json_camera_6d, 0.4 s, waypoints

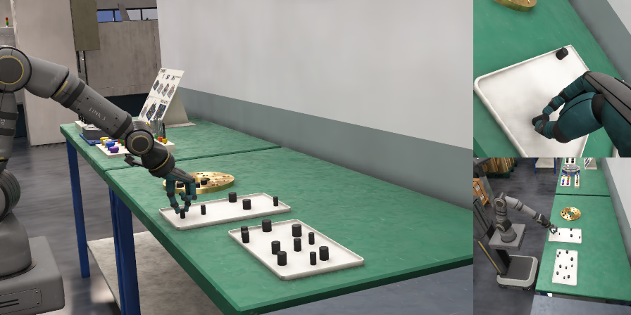R -130 121 1491, 5 98 20, 82 -16 55, 3, tips 13 27 104, 14 49 106, 5 36 62. Base. Camera 441, -5 -98 -20
{"arm": {"position": [-0.130, 0.121, 1.491], "rotation": [-0.574, -0.137, 0.808, 0.817, -0.160, 0.554], "gripper": 0.003, "thumb": [0.013, 0.027, 0.104], "index": [0.014, 0.049, 0.106], "middle": [0.005, 0.036, 0.062]}, "base": [0.000, 0.000, 0.000]}

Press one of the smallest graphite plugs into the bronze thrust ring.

{"arm": {"position": [-0.130, 0.122, 1.491], "rotation": [-0.574, -0.137, 0.808, 0.817, -0.160, 0.554], "gripper": 0.001, "thumb": [0.013, 0.033, 0.103], "index": [0.014, 0.042, 0.104], "middle": [0.005, 0.036, 0.059]}, "base": [0.000, 0.000, 0.000]}
